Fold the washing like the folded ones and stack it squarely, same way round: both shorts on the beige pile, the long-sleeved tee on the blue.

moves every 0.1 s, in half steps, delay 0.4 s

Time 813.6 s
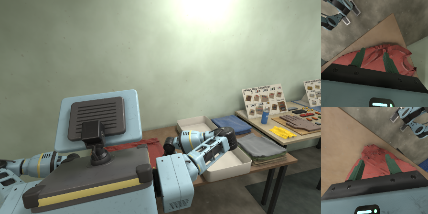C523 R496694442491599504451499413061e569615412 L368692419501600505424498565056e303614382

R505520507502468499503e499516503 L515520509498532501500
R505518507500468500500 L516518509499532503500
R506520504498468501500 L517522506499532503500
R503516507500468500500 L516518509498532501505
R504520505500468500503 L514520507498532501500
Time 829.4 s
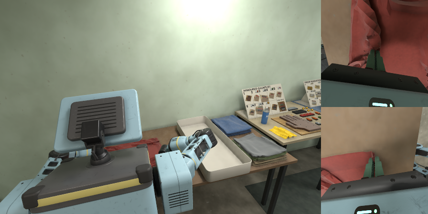C523 R491722459500600499518499402005e551627431 L372714472506596472483529594004e346634419

hold
R500498500
hold
hold
hold
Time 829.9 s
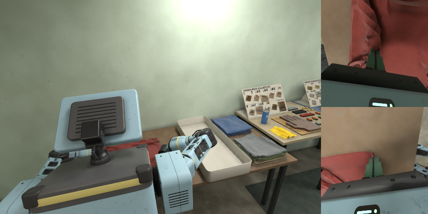C523 R491722459500600499518499402003e550627431 L372714472506596472483529594004e346634419

R500478504496500500500
R499458513493500499500e497476503
R496452523491500499500
R494456528488500498500
R496462538488500498500
R495468547490500497500
R494476554490500497500
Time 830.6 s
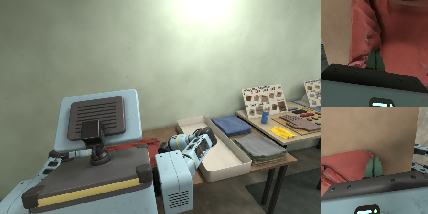C523 R491716461500600496518496402003e550623432 L372714472505596472483529594004e346634419

R492482559490500497500
R493492559490500497500e453502528
R493500557490500497500
R494508554492500497500
R497514551493500499500
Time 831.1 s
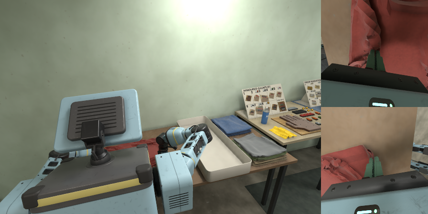C523 R489707473502599486518486403003e542622437 L372714472505596472483529594004e346634419

R497526542491500499500
R496530534490500497500
R497520519
R498506505
hold
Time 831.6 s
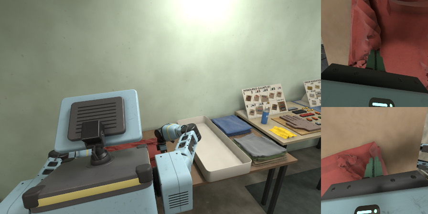C523 R488709487503597477517477404003e528627443 L372714472506596472483529594004e346634419

hold
hold
hold
hold
hold
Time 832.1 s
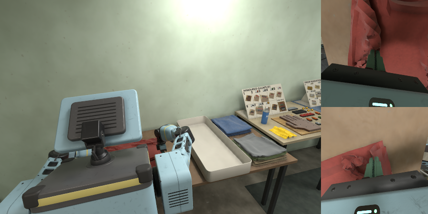C523 R487712491504597474517474405003e523630445 L372714472506596472483529594004e346634419

hold
R500506504498500501500 L497502508
R499510509496500500500 L494504517
R500514511493500499500 L495504519
R500514511 L495504519
R499518509 L497506514
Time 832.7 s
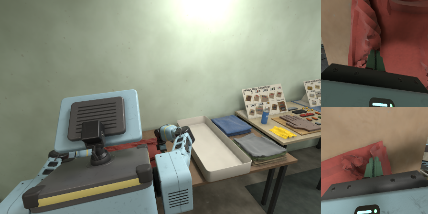C523 R487713491504596474517474405003e522630445 L372715472506596472483529594004e346635420

R499516507 L499510507
R498510505 L499508503
L498504501
hold
hold
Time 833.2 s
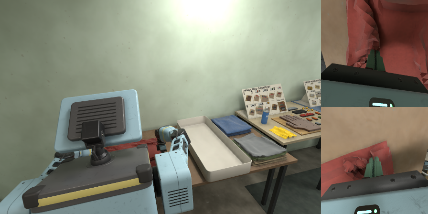C523 R487717494505595471517470406003e516635446 L371716476506596472483529594004e352638421

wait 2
R500500500498500501514 L500500500500500500514
R501500502498500501506 L500500500500500500505
R499500503500500500505 L499498503500500500508
R497498503
R499498503500500500508 L501498502500500500507
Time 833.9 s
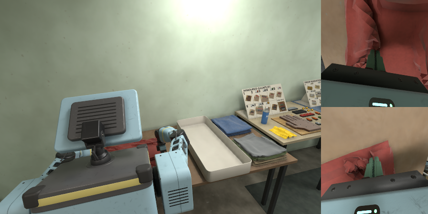C523 R487717494505595471517470406009e515635446 L370717476506596472483529594007e353638421

R499498503 L501498502
R500496504502500499500 L500494504
R499478507509500501500e515474500 L499480507507500501500
R497460510516500502504 L500464511517500504504
R497450510519500503500 L497454510519500505500
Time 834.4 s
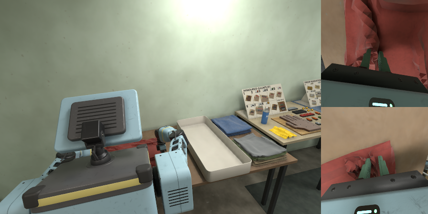C523 R487717495505595470517470406023e514636446 L370716477506596472483529594022e353638421

R499456507519502503500 L499460507519498503500e455456490
R493466514516514507500 L496470512515486500500
R485480517511526506503 L496480512510474498503
R481490516507532508500 L494488511507468497500
R481490518507532508500 L492488512510468498500
